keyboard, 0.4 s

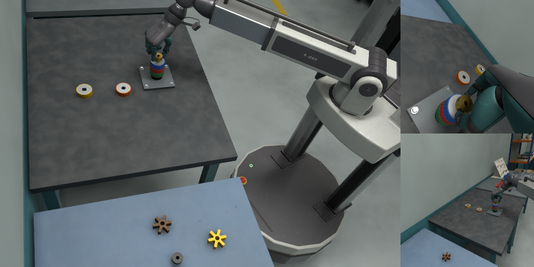R -15 904 1032, 0 100 0, -79 0 -62, 13, tips 15 24 122, 15 67 123, 6 36 85, -9 31 78, -18 32 70. Base. Camera 1015, 12 78 61, 99 -15 0

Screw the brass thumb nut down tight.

> a1 r1 w2 k1 e45 l1 x13 thumb 1 8 -2 index 1 -6 -1 middle 0 -2 -3 ring 0 -1 -3 little 1 -2 -5
